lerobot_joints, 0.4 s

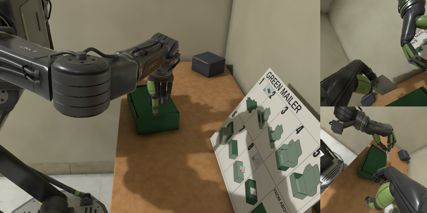R joints 89 43 -96 103 102 -59 -32, 436 -107 952, 0 -16 -99, 4 99 -16, 51, tips 15 14 124, 21 80 125, 4 81 125, -12 80 122, -28 82 109. L joints -2 12 -49 127 -75 -63 63, 426 75 984, 84 13 -53, -53 -9 -85, 0, tips 15 -41 124, 21 -51 125, 5 -53 125, -12 -51 121, -27 -50 109. Torso joints 442. Base. Camera 365 -867 1422, 10 85 -52, 99 -10 2
{"right_j1.pos": 89.1, "right_j2.pos": 43.3, "right_j3.pos": -96.1, "right_j4.pos": 103.4, "right_j5.pos": 102.3, "right_j6.pos": -59.2, "right_j7.pos": -32.3, "right_grip.pos": 54, "right_thumb_x.pos": 15.2, "right_thumb_y.pos": 13.8, "right_thumb_z.pos": 123.8, "right_index_x.pos": 21.0, "right_index_y.pos": 79.9, "right_index_z.pos": 125.2, "right_middle_x.pos": 3.9, "right_middle_y.pos": 80.6, "right_middle_z.pos": 125.2, "right_ring_x.pos": -12.3, "right_ring_y.pos": 80.4, "right_ring_z.pos": 121.8, "right_little_x.pos": -27.8, "right_little_y.pos": 82.4, "right_little_z.pos": 109.0, "left_j1.pos": -2.3, "left_j2.pos": 12.1, "left_j3.pos": -49.3, "left_j4.pos": 127.5, "left_j5.pos": -74.6, "left_j6.pos": -63.0, "left_j7.pos": 63.0, "left_grip.pos": 0, "left_thumb_x.pos": 14.9, "left_thumb_y.pos": -41.0, "left_thumb_z.pos": 123.7, "left_index_x.pos": 20.5, "left_index_y.pos": -51.1, "left_index_z.pos": 125.2, "left_middle_x.pos": 4.5, "left_middle_y.pos": -53.4, "left_middle_z.pos": 124.6, "left_ring_x.pos": -12.5, "left_ring_y.pos": -51.0, "left_ring_z.pos": 120.7, "left_little_x.pos": -27.1, "left_little_y.pos": -50.0, "left_little_z.pos": 109.2, "t1.pos": 442.5, "forward.pos": 0.0, "left.pos": 0.0, "turn_left.pos": 0.0}

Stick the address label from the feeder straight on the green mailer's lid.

{"right_j1.pos": 89.1, "right_j2.pos": 43.3, "right_j3.pos": -96.1, "right_j4.pos": 103.4, "right_j5.pos": 102.3, "right_j6.pos": -59.2, "right_j7.pos": -32.3, "right_grip.pos": 54, "right_thumb_x.pos": 15.4, "right_thumb_y.pos": 14.3, "right_thumb_z.pos": 123.8, "right_index_x.pos": 21.0, "right_index_y.pos": 80.0, "right_index_z.pos": 125.2, "right_middle_x.pos": 3.9, "right_middle_y.pos": 79.9, "right_middle_z.pos": 125.1, "right_ring_x.pos": -12.2, "right_ring_y.pos": 80.6, "right_ring_z.pos": 121.8, "right_little_x.pos": -27.8, "right_little_y.pos": 82.5, "right_little_z.pos": 109.0, "left_j1.pos": -3.6, "left_j2.pos": 11.1, "left_j3.pos": -48.9, "left_j4.pos": 122.2, "left_j5.pos": -79.7, "left_j6.pos": -63.4, "left_j7.pos": 71.5, "left_grip.pos": 0, "left_thumb_x.pos": 17.8, "left_thumb_y.pos": -51.6, "left_thumb_z.pos": 119.8, "left_index_x.pos": 19.9, "left_index_y.pos": -41.7, "left_index_z.pos": 121.3, "left_middle_x.pos": 4.6, "left_middle_y.pos": -49.9, "left_middle_z.pos": 123.0, "left_ring_x.pos": -12.5, "left_ring_y.pos": -51.0, "left_ring_z.pos": 120.7, "left_little_x.pos": -27.1, "left_little_y.pos": -49.9, "left_little_z.pos": 109.1, "t1.pos": 442.5, "forward.pos": 0.0, "left.pos": 0.1, "turn_left.pos": 0.0}
